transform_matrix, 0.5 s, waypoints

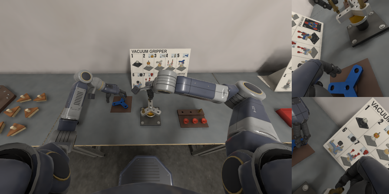R 450 -23 151, -2 0 -100, 96 27 -2, 1, tips 16 35 124, 16 57 125, 7 45 63, -10 43 56, -22 41 51. L 495 196 61, 0 0 -100, -26 96 0, 96, tips 15 10 124, 23 -103 125, 6 -103 126, -10 -40 66, -22 -39 60. Base. Head 0 52. Camera 109 1 588, 61 0 -79, 0 -100 0
right matrix: -0.266 0.964 -0.020 0.450 0.964 0.266 -0.005 -0.023 0.001 -0.020 -1.000 0.151; gripper: 0.001; thumb: 0.016 0.035 0.124; index: 0.016 0.057 0.125; middle: 0.007 0.045 0.063; ring: -0.010 0.043 0.056; little: -0.022 0.041 0.051
left matrix: -0.965 -0.262 -0.002 0.495 -0.262 0.965 0.002 0.196 0.002 0.003 -1.000 0.061; gripper: 0.096; thumb: 0.015 0.010 0.124; index: 0.023 -0.103 0.125; middle: 0.006 -0.103 0.126; ring: -0.010 -0.040 0.066; little: -0.022 -0.039 0.060
base: 0.000 0.000 0.000
head: 0.000 0.908

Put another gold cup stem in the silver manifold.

right matrix: -0.267 0.963 -0.019 0.450 0.964 0.267 -0.003 -0.024 0.002 -0.019 -1.000 0.150; gripper: 0.000; thumb: 0.018 0.046 0.120; index: 0.018 0.046 0.121; little: -0.021 0.041 0.051
left matrix: -0.965 -0.262 -0.002 0.495 -0.262 0.965 0.002 0.196 0.002 0.003 -1.000 0.060; thumb: 0.015 0.009 0.124; middle: 0.007 -0.104 0.126; little: -0.021 -0.039 0.060
